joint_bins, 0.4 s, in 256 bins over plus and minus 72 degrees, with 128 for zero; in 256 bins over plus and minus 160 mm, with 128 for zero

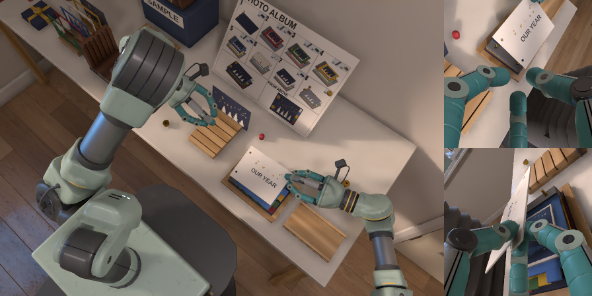R joints 66 50 -78 87 -46 78 -129, 468 -111 909, -22 96 -20, 27 -13 -95, 0, tips 0 -8 146, 5 4 145, -4 4 146. L joints 145 -16 143 127 44 104 140, 408 138 1035, 17 -72 -67, -38 -67 63, 19, tips 0 18 147, 15 -9 147, -15 -9 147. Torso joints 279. Base. Camera 84 -161 1802, 33 26 -91, 65 -76 2

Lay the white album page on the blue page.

126 125 125 120 131 134 138 75 128 128 128 128 128 128 128 128 128 128 128 128 128 128 128 128 35 128 128 128 128 128 128 128 128 128 128 128 128 128
